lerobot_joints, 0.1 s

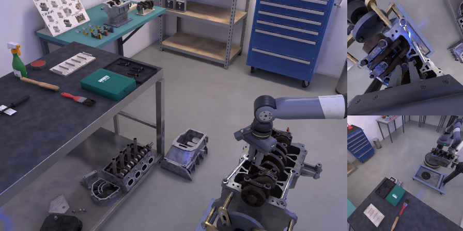R joints -18 52 47 0 81 133, 627 185 1021, -1 0 -100, 91 -42 0, 22. Torso joints 530. Base. Camera 482 1103 1864, 37 -71 -60, -88 -47 2
{"j1.pos": -18.0, "j2.pos": 52.4, "j3.pos": 47.4, "j4.pos": 0.0, "j5.pos": 80.5, "j6.pos": 132.7, "grip.pos": 20, "t1.pos": 530.0, "forward.pos": 0.0, "left.pos": 0.0, "turn_left.pos": 0.0}

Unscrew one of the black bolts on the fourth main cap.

{"j1.pos": -18.1, "j2.pos": 52.4, "j3.pos": 47.3, "j4.pos": 0.0, "j5.pos": 80.6, "j6.pos": 132.8, "grip.pos": 20, "t1.pos": 530.0, "forward.pos": 0.0, "left.pos": 0.0, "turn_left.pos": 0.0}
